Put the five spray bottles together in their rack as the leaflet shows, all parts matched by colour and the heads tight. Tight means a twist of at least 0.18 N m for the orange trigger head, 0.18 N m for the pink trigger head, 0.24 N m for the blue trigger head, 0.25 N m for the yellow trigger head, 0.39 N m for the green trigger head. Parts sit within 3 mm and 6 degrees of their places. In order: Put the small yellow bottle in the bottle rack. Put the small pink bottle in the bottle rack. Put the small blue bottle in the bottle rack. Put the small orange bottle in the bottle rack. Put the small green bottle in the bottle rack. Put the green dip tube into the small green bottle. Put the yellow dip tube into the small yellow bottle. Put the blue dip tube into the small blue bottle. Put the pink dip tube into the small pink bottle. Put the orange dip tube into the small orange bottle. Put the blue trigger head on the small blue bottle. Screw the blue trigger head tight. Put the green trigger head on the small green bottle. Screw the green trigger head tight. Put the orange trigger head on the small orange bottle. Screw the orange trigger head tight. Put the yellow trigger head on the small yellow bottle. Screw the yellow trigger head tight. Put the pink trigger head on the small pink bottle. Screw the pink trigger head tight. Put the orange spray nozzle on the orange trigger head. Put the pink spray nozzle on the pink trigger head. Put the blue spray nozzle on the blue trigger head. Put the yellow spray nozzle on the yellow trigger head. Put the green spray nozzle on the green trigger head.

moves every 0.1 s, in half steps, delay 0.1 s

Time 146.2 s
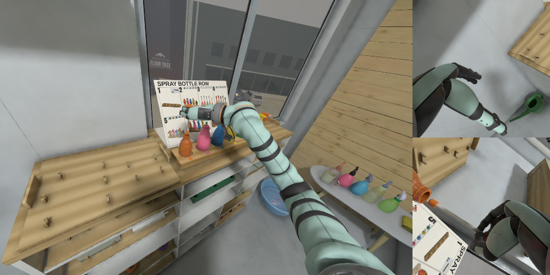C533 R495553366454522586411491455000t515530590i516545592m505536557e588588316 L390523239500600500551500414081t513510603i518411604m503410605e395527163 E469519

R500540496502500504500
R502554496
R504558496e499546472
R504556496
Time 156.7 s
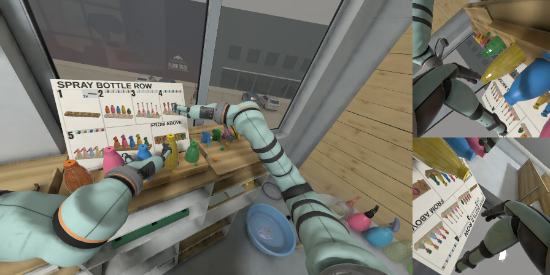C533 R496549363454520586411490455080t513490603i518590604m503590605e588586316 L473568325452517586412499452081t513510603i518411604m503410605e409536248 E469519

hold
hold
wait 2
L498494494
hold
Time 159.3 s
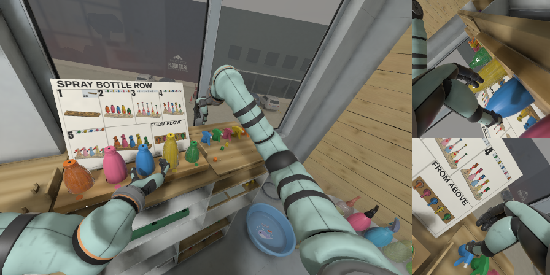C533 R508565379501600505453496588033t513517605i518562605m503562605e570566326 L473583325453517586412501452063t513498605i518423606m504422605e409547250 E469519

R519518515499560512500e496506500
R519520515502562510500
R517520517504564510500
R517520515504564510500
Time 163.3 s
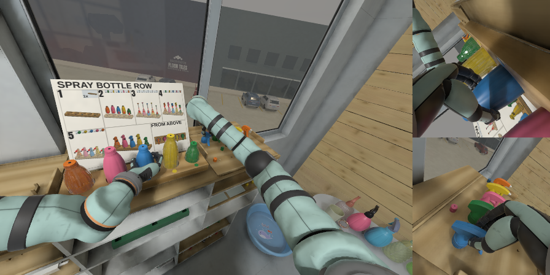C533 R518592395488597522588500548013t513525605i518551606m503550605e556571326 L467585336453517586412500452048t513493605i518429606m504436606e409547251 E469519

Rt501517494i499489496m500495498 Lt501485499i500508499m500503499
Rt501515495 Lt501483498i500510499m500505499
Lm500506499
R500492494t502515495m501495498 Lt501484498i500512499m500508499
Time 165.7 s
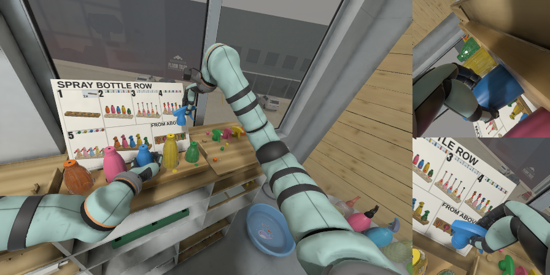C533 R491552366479597490456500590010t513527604i517550605m504550605e561560328 L467585336453517586412500452043t512490605i518432605m503437605e409547251 E469519

R454498460498436500500e450512500
R454496462500436500500
R454496462500436500500
R454498460500436502500
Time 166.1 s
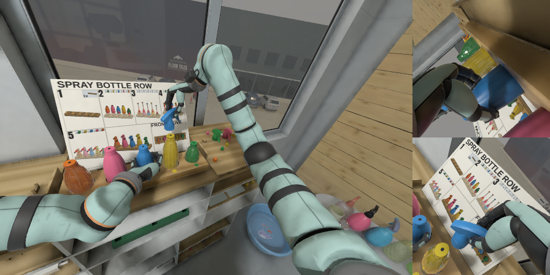C533 R481552356488597479415500552010t513527604i517550605m504550605e549561327 L467585336453517586412500452043t512490605i518432605m503437605e409547251 E469519

R454498460500436502500
R454498460500436500500e434482491
R456498460500436500500e431476487
R458502462500442500500e437474485
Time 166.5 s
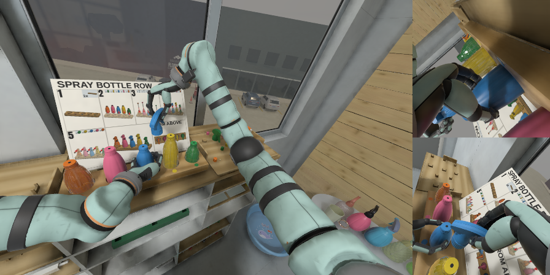C533 R471552347499597475400500504010t513527604i517550605m504550605e536557325 L467585336453517586412500452043t512490605i518432605m503437605e409547251 E469519

R464508466500450500500
R475512473500462500500
R485512485500480500500
R496508492500492500500
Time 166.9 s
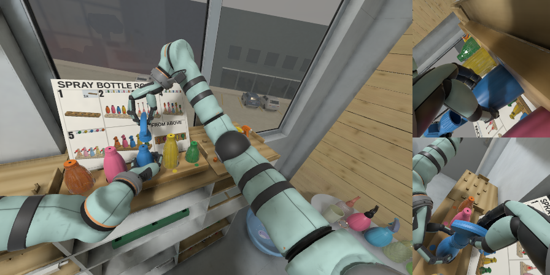C533 R465555341507597476404500470010t513527604i517550605m504550605e529555322 L467585336453517586412500452043t512490605i518432605m503437605e410547251 E469519

hold
hold
hold
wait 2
R502498500
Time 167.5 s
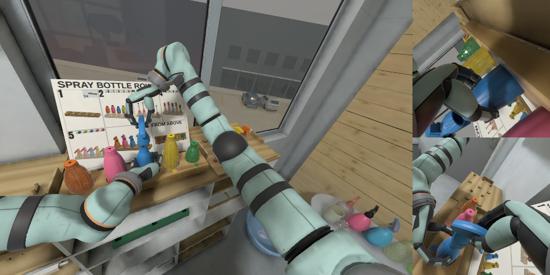C533 R465556340508597476405500469010t513527604i517550605m504550605e529555322 L467585336453517586412500452043t512490605i518432605m503437605e409547251 E469519

hold
hold
hold
R502502494
R500508494500500502500
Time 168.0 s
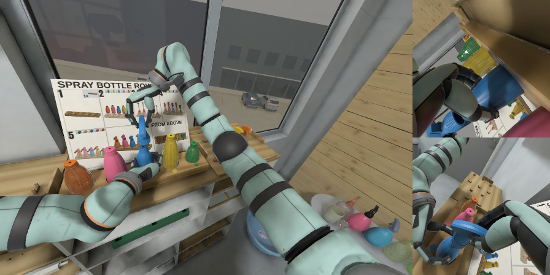C533 R465556341508597476405500469010t513527604i517550605m504550605e529556322 L467585336453517586412500452043t512490605i518432605m503437605e409547251 E469519

R500512494498500502500
R500518492496500502500
R500520494
R500516496
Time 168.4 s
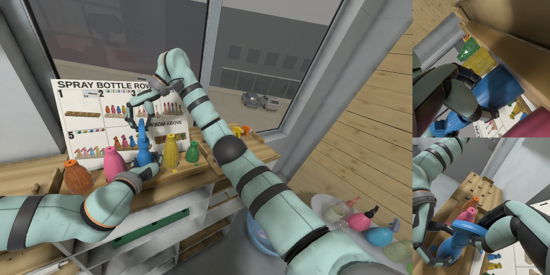C533 R464560340506597475405498469010t513527604i517550605m504550605e529560322 L467585336453517586412500452043t512490605i518432605m503437605e409547251 E469519

R500510496
R502506496500504500500
R506502498500524500500
R510502500500548500500e526544503
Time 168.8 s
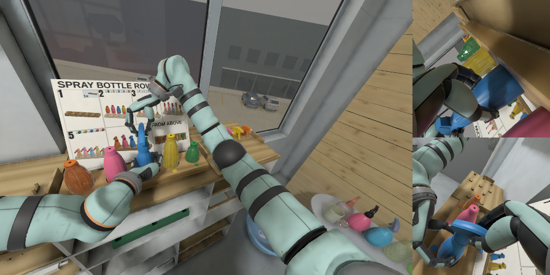C533 R464563339505597474404498472010t513527604i517550605m504550605e531564323 L467585336453517586412500452043t513490605i518432605m503438605e410547251 E469519

R512502499500560500500e532548503
R512500499500560500500e536540502
R512500497500560500500e536532502
R510502496500558500500e532524503
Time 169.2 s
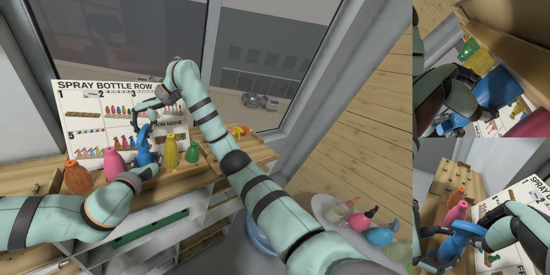C533 R466563340494597475401498516010t512527604i517550605m504550605e539572324 L467585336453517586412500452043t512490605i518432605m503438605e409547251 E469519

R506500498500536500500e518514501
R504500498
hold
hold
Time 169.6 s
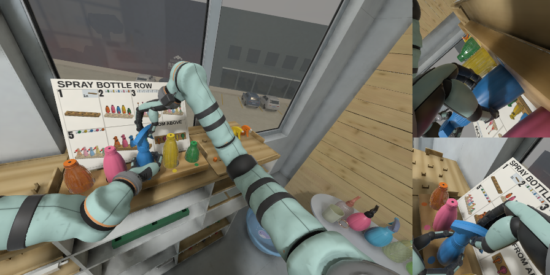C533 R467563340488597477407497537010t513527604i517550605m504550605e542573324 L467585336453517586412500452043t512490605i518432605m503437605e409547251 E469519

R500496498
hold
Lt503483497i498511499
L500498498
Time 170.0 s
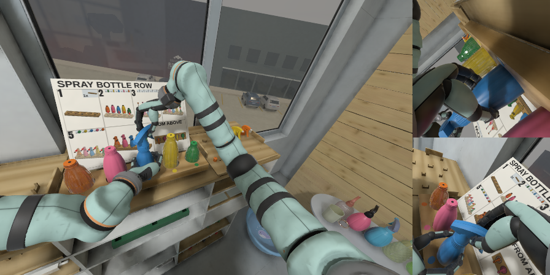C533 R467563340488597477407498536010t513527604i517550605m504550605e542573324 L467585336453517586412500452042t512490605i518432605m503437605e409547251 E469519

Rt503513496i500491497m500496499 Lt503481497i499512499m501507498
R502498498t501506499i500496499m500498500 Lt504475495i500515497m501509497
Rt500499500i500501500m500500499 Li500516497
Rm500501500 Lt504473494i500517497m500511497
Rt500498500i500501500m500502500
Rt500498500i500502500m500502500
Rt500495500i500505500m500505500
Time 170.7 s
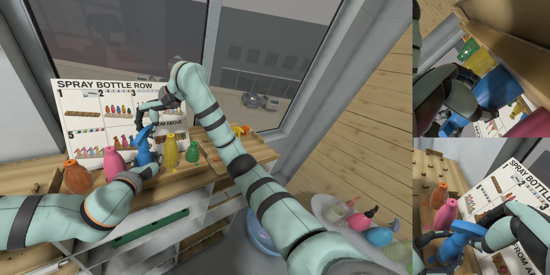C533 R467563340488597477407498536015t513525604i518552606m504553605e542573324 L467585336453517586412500452041t513489604i517433605m503438605e409547251 E469519

Rt500492500i500511500m500509500
Ri500509500
Ri500505500
Rt500498500
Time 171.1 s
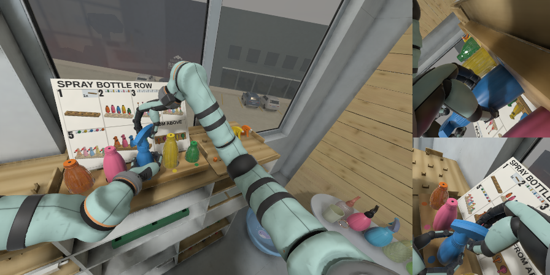C533 R467563340488597477407498536032t513517604i518562606m504562605e542573324 L467585336453517586412500452041t513489604i517433605m503438605e409547251 E469519

hold
hold
R500484498
R500468498t500502500i500497500m500498500
R496462500504500498500t500505500i500494500m500495500
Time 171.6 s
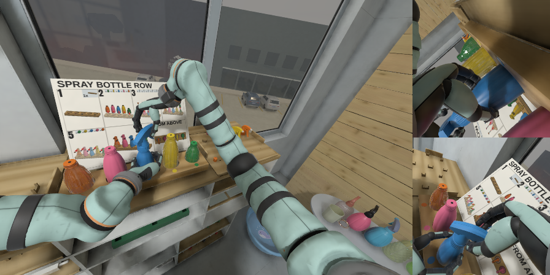C533 R467561340488597477407498536032t512517604i518562606m504562605e542572324 L467585336453517586412500452041t513489604i517433605m503438605e409547251 E469519

R492460502510502494500i500494500
R482472507520502489500t500504500i500494500m500495500
R475486513527500485500t500504500i500494500m500495500
R477500513525500487500t500504500i500494500m500495500
